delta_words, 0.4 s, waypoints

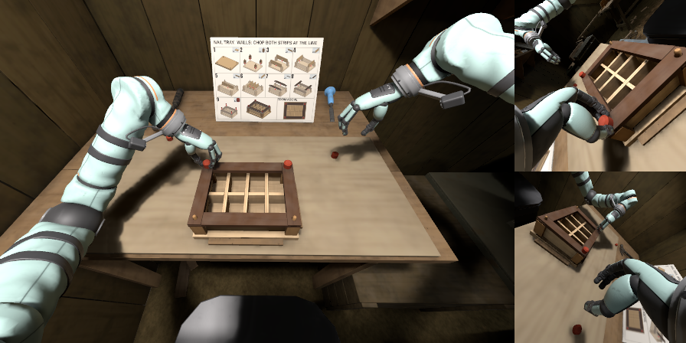R 243 279 359, 0 100 0, -98 0 18, 32, tips 12 17 104, 20 62 105, 6 61 105. L -135 355 320, 1 100 0, -100 1 1, 13, tips 12 -24 104, 20 -49 105, 5 -51 105. Base. Head 1 42. Camera 461, 0 77 63, 100 0 0

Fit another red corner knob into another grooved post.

R right 4 down 20 away 12 cw 3 open 5t500497500i500503500m500503500 L down 3 away 1 close 13t500500500 B500500500 E500500
